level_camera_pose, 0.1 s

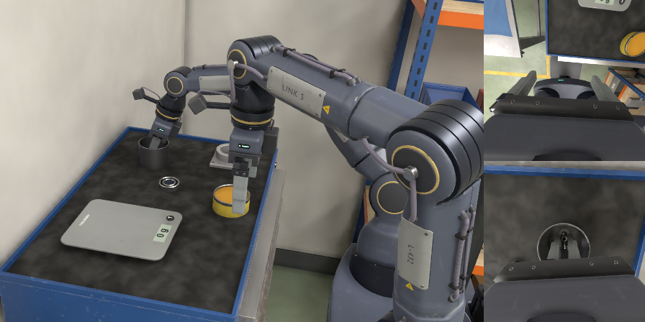R -195 669 1220, -34 94 2, 4 0 100, 12. L 40 461 741, 0 100 0, 17 0 98, 110. Camera 696, 4 48 87, 100 -7 0
R451667555466594502504500600012 L510615435500600500517500598110

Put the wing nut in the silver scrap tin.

R451667555466594502504499600027
